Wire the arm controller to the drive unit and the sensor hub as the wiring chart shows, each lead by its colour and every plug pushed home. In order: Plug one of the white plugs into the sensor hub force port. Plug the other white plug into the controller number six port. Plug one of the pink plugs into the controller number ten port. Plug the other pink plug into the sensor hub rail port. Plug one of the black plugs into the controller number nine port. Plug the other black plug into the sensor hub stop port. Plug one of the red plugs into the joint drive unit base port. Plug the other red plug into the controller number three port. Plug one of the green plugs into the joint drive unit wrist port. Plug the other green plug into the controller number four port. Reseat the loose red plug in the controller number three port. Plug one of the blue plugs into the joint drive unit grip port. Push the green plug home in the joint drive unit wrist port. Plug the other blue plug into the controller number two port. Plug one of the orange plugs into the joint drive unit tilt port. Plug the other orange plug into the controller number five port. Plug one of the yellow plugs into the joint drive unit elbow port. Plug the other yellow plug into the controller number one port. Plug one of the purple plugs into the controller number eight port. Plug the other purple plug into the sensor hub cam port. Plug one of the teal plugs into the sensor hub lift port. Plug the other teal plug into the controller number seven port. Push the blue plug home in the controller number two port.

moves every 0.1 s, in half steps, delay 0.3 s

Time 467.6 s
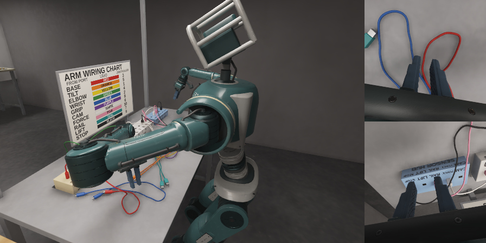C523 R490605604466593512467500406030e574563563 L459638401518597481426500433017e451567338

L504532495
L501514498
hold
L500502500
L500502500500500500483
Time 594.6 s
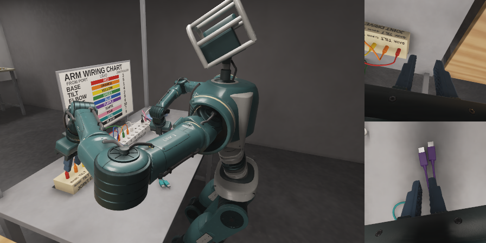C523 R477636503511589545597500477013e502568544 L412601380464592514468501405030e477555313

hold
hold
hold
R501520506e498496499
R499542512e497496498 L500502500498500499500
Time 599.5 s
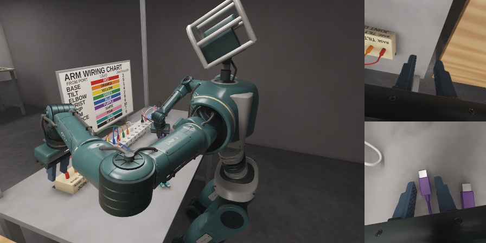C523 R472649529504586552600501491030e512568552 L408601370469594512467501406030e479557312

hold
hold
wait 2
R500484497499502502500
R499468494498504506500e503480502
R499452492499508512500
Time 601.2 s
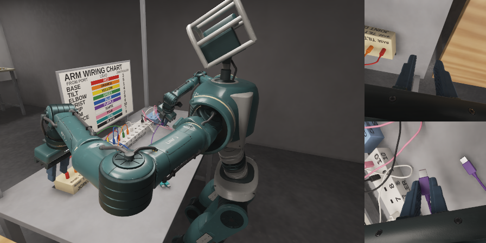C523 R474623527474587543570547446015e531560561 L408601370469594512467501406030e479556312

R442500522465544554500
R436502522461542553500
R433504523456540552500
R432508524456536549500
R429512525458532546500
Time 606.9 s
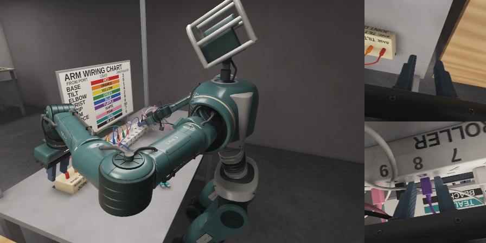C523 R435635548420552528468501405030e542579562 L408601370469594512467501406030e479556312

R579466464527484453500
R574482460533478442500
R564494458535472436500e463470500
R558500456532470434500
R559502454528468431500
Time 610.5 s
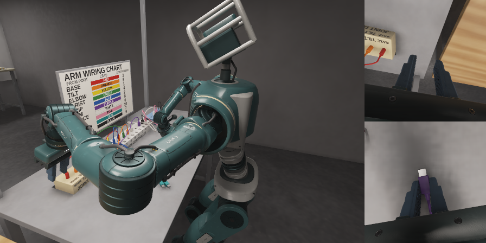C523 R488650522528585544584500446015e512568552 L408601370469594512467501406030e479556312

R498486499499500502500
R497468500499502504500
R496452505501504508500
R499440514502508514500e527462520
R504432535501516526500
R506428559500522540500
R509430579499528552500
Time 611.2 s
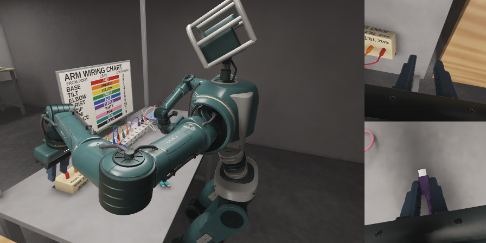C523 R488643523525586544583504444015e514565553 L408601370469594512467501406030e479556312

R508432590497534558500
R501436596492536561500
R493442597489536562500
R470454595486536562500
R447468592485536561500
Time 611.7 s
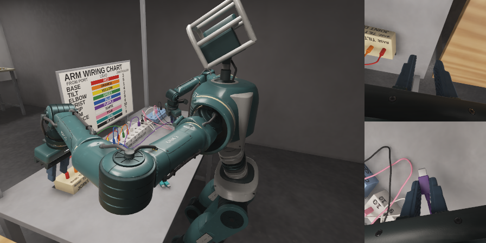C523 R489624541497592540558534426015e544557564 L408601370469594512467501406030e479556312

R422480589480536560500
R405488584476534559500
R395492581472532559500
R393496577469530559500
R402506569468526553500
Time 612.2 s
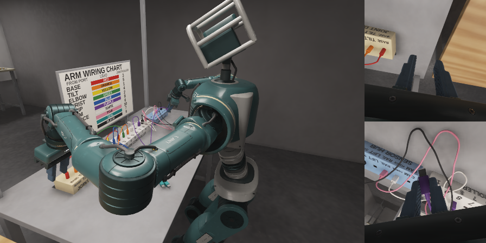C523 R477614566459585534509540409015e572561563 L408601370469594512467501406030e479556312

R413520560471522546500e454498505
R434538546477516535500e454500505 Le497508500
R455552531484512525500
R473550520488508516500
R486540509493504510500
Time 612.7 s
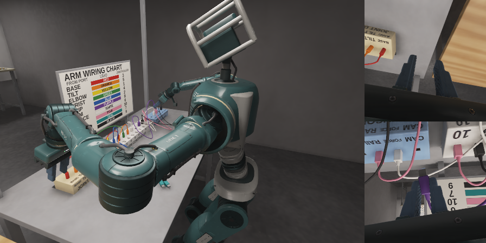C523 R453616585430567527473511404015e564561565 L407601370468594512467501406030e479555312

R493524502496500505500
hold
hold
hold
R498510503502502504500
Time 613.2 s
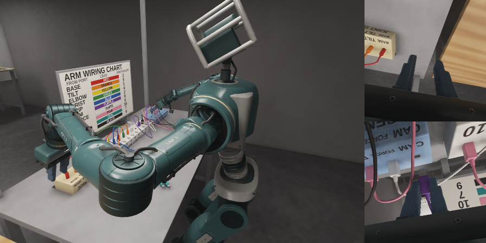C523 R447625589424560526468500405015e558564565 L408601370469594512467501406030e479557312

R497520508503502510500
R496524509504500511500
R496520509503500510500
R496516505501500508500
R498514503
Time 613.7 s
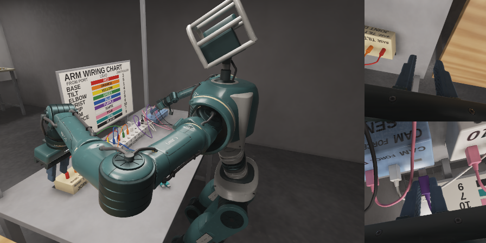C523 R447628590422557527467500405015e557565565 L408601370469594512467501406030e479557312

R498510503
R498506503
R499508502
R502510501
R499510502
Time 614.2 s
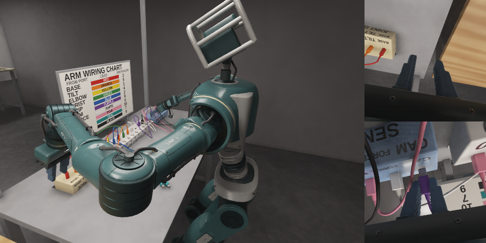C523 R446631591420553527468500405015e557569565 L408601370469594512467501406030e479557312

R494510501
R496512499
R497514500
R497518500500500500500
R497522500
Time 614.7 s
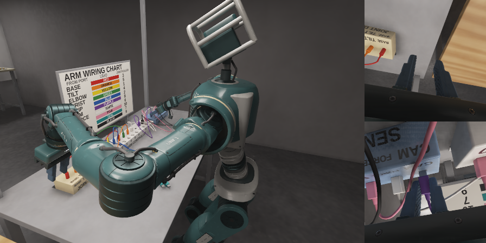C523 R446633591420553528467500405015e556570565 L408601370469594512467501406030e479557312

R497526500
R497526500
hold
hold
hold
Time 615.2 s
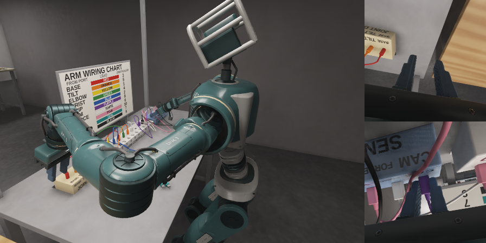C523 R446635591419552528467500406015e556572565 L408601370468594512467501406030e479557312

R499504502500500500500
hold
hold
hold
R500500500
hold
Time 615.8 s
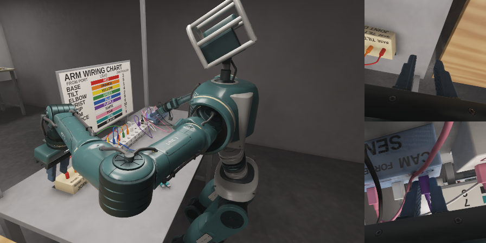C523 R446635591419551528467500406015e556573565 L408601370469594512467501406030e479557312

hold
hold
R500500500500500500515
hold
hold
hold
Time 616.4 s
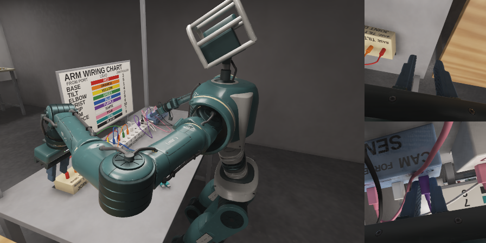C523 R446635591419552528467500406016e556572565 L408601370469594512467501406030e479557312

R503500500
R511500496500500497500
R522496491498500496500
R536482485497500498500
R551466478494502498500
R567452467486506495500
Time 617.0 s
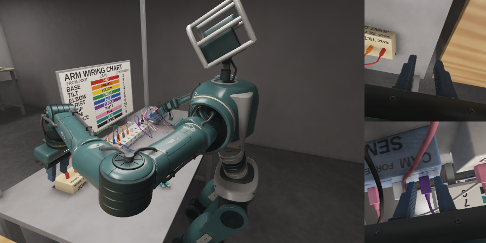C523 R447635591419552528467500406030e557572565 L408601370469594512467501406030e479557312

R577446453478508489500
R584444438468512483500
R584446423460514480494
R578450411456518475500
R569456404454520471500
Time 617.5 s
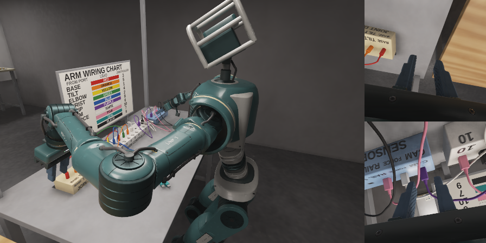C523 R462626584423558526463493407030e573565563 L408601370469594512467501406030e479557312

R551466398454524471500
R529478394455526469500
R501496388457526468500
R478512382459528467500
R465524377462530464500
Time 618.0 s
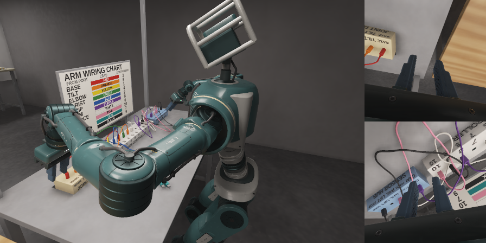C523 R480613561441580511444470423024e587561559 L408601370469594512467501406030e479557312

R460528376465530464500e362506522
R459530377467530463500e355502507
R459530380469530462500
R461534384471530461500
R463538393475528464500
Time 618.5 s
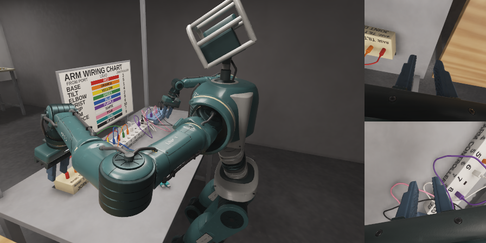C523 R476616534465594493420467450024e561563565 L408601370469594512467501406030e479556312

R474548411479524467500
R480552433485520474500
R488548456489514482500
R495538474493510490500
R500520487496504495500e489504494
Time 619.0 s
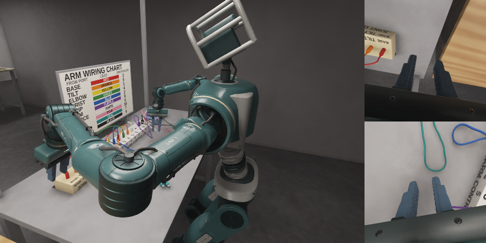C523 R466625504494596474403489480024e528568560 L408601370469594512467501406030e479557312

hold
hold
hold
hold
R500504500
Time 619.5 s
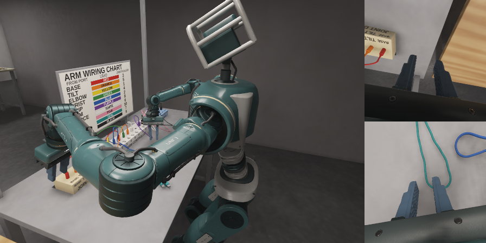C523 R464635495504594467401500490024e522571557 L408601370469594512467501406030e479557312

R501524496500504500500
R503546490500506500500
R504560488500506500500
R504562488
R503550490502502501500
R500534493
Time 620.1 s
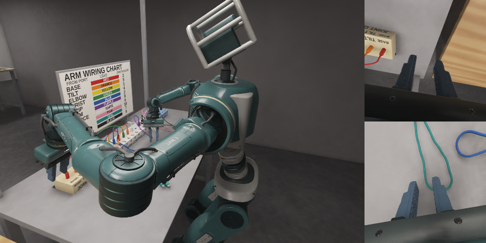C523 R464639494503594467400500492024e521574557 L408601370469594512467501406030e479557312

R500516497
hold
hold
R500500500500500500476
hold
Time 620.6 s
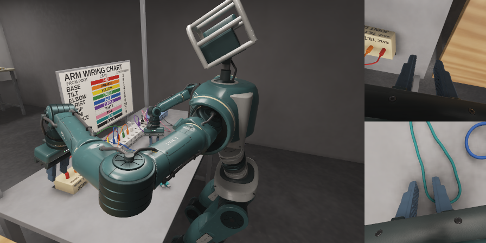C523 R465650492502595468400500494024e520579555 L408601370469594512467501406030e479557312

hold
hold
hold
hold
R512498514500490500500
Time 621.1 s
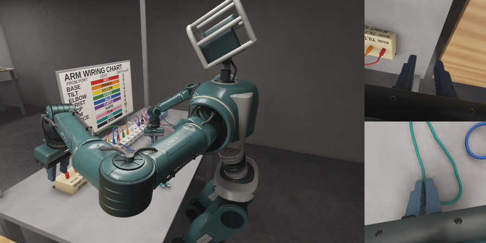C523 R465650492502595468400500494004e520579555 L408601370469594512467501406030e479557312

R527494527500478500500
R542492544500466500500
R554490555500458500500e543482522
R563490566502452501500e549474524
R568490573502450501500
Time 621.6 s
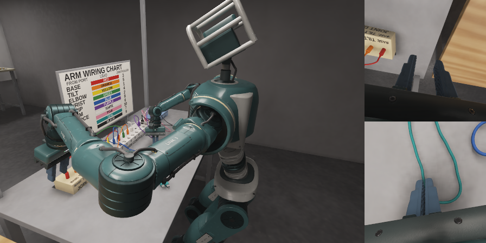C523 R466650494503595468401500489003e522578556 L407601370469594512467501406030e479557312

R570492577502452501500
R570492580503456502500
R568496583506458505500
R567498584506460505500
R566502586506464505500
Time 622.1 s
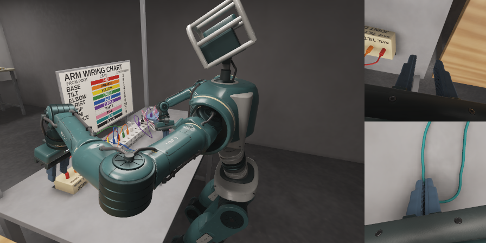C523 R481648510514595472413498451003e537573562 L408601370469594512467501406030e479557312

R563502586506468505500
R557504587505472504500
R552504588505476504500
R546506589503482502500
R540508590503488502500
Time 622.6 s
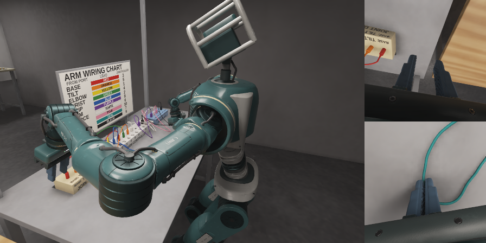C523 R499647531518597482436498424003e558569565 L408601370469594512467501406030e479557312

R537506587503490502500
R535504583503490502500
R532504578502492501500
R528506570
R523506559501498498500
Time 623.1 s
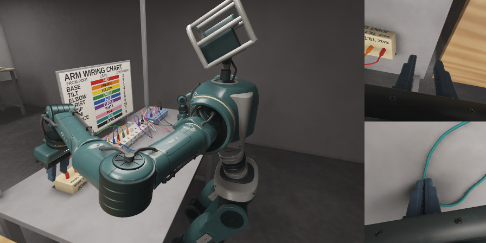C523 R513648557517598489450499413003e572565563 L408601370469594512467501406030e479557312

R519506549503498500500
R514506535
R509504524
hold
hold
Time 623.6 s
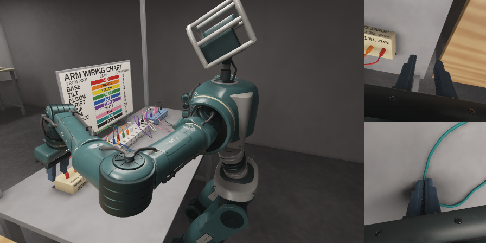C523 R520650574517598490454499411003e576564562 L408601370469594512467501406030e479557312

R500502500
hold
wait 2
R500500500500500500527
hold
hold
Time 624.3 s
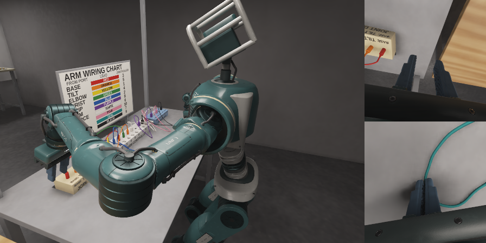C523 R521650577517598491454500411003e576564562 L408601370469594512467501406030e479557312

hold
hold
hold
R499494502
R497480500
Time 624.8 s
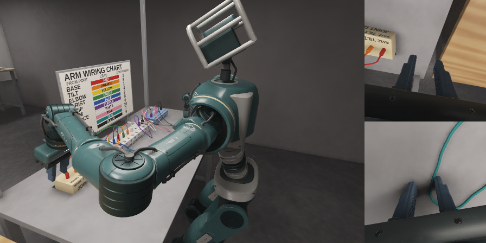C523 R521650577517598491454500411030e576564562 L408601370469594512467501406030e479557312

R496462502499502502500
R494446501
R494434495497508500500
R493426482493518502500
R495424464489532504500
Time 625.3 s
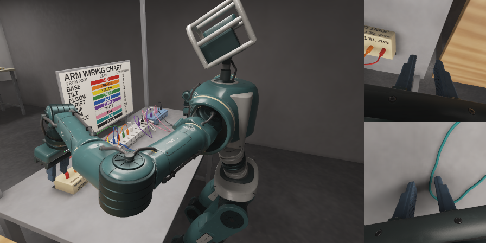C523 R521645577516598490454499411030e578564562 L408601370469594512467501406030e479557312

R495430439485544506500e538498486 Le498500499
R498440419481554506500
R499448404476562502500
R500462396471564499500
R500476393470564497500
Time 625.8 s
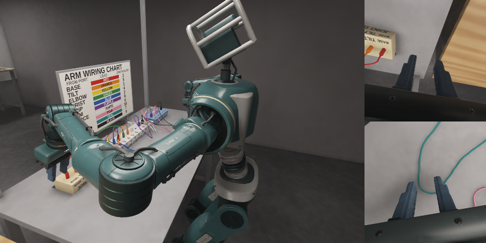C523 R519626568508597479432490427030e584561559 L408601370469594512467501406030e479557312

R502494390466564495500e543498475
R505510389463562490500e543502475
R505526389461560489500
R503538395461556486500
R500548406462550484500
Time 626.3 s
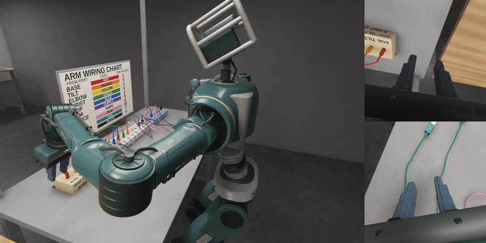C523 R519620540491589455404480479030e596561553 L408601370469594512467501406030e479557312

R498556422466542485500
R498556442474532488500
R496546462482522491500
R495530479489512494500
R499514492
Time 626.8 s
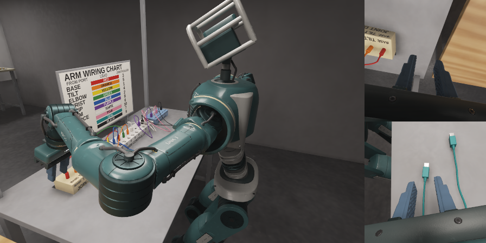C523 R520631516477573435404494528030e601559550 L408601370469594512467501406030e479556312

hold
R500500500500500500500
hold
R496510495498506499500
R494528485500514497500
R489544477500520497500e482512511
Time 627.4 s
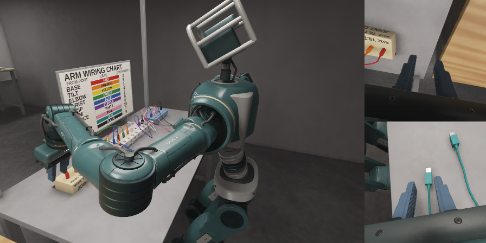C523 R519636512474569432406499535030e598560553 L408601370469594512467501406030e479556312

R487554473500520497500
R488550476500514500500
R492534484500506500500
R496518492
R498508496
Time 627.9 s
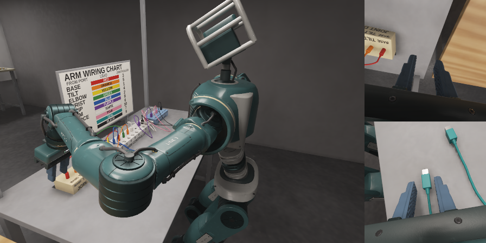C523 R517644508467569435411501546030e594562555 L408601370469594512467501406030e479557312

hold
hold
R500500500500500500470
hold
hold
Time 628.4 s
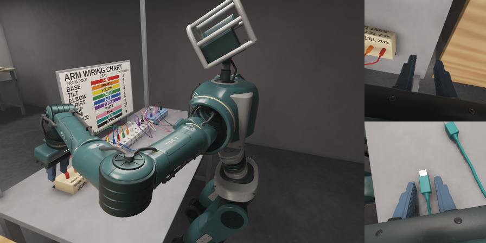C523 R516649506466569436413501549030e589563558 L408601370469594512467501406030e479557312

hold
hold
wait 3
R501484506502500501500
R502470511503500502500
R500458520506498505500
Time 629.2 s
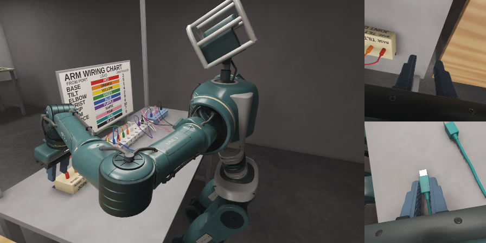C523 R516649506466569436413501549015e589563558 L408601370469594512467501406030e479557312

R498452533510494510500
R493446557520486517500
R489446579529480524500
R483450597537476530500
R479454609543474532500
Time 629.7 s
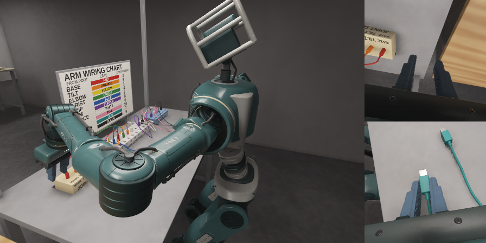C523 R516641510464571439412496547015e596560553 L408601370469594512467501406030e479557312

R476456617548470533500
R473460620550468530500
R472462619551466528500e496516505
R469464619553466527500e490518510
R465470618554466525500
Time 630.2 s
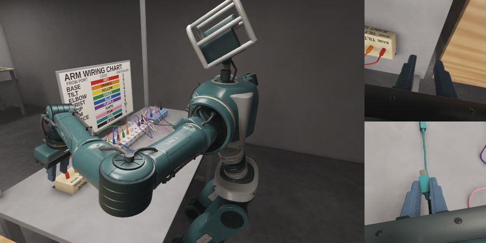C523 R511628536456579456410460518015e605559547 L408601370469594512467501406030e479557312

R459478619555466523500
R450486617556466519500
R444494616557466517500
R440502615556466514500
R437506615558466513500
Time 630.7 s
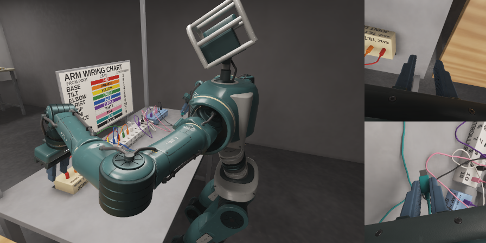C523 R503619567447583480424444468015e601562551 L408601370469594512467501406030e479557312

R433510614559468511500
R431512610557470507500
R428516601554472505500
R426520587548476503500
R430524565536484502500
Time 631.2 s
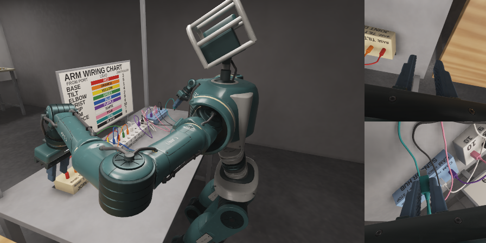C523 R489619594440580502445461426015e585563559 L408601370469594512467501406030e479557312

R434526546524490501500
R447522528517492500500e440502508
R462516517510496500500
R480508510
R493506502502500501500
